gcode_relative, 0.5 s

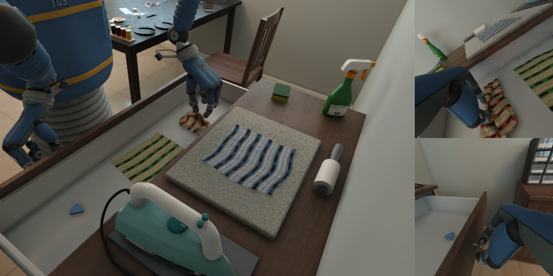R 348 -310 42, 53 -4 -85, -6 -100 1, 11, tips 26 42 198, 32 85 199, 11 72 101, -19 69 90. L 561 251 68, 3 -2 -100, -100 1 -3, 11, tips 27 -49 198, 29 -102 200, 11 -70 119, -18 -64 106. Camera 1048 -559 730, -36 66 -65, 84 54 8

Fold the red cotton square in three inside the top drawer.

T1 G91 G1 X0.0 Y-0.3 Z-0.2 A0.0 B0.0 C0.0 S0.1
T2 G91 G1 X38.6 Y-38.7 Z-7.8 A-1.8 B-0.8 C18.0 S6.0
T2 M100 (thumb) 0.2 3.0 0.5
T2 M100 (index) 0.1 -0.6 0.6
T2 M100 (middle) -0.9 0.8 0.7
T2 M100 (ring) 0.0 -0.8 -0.7
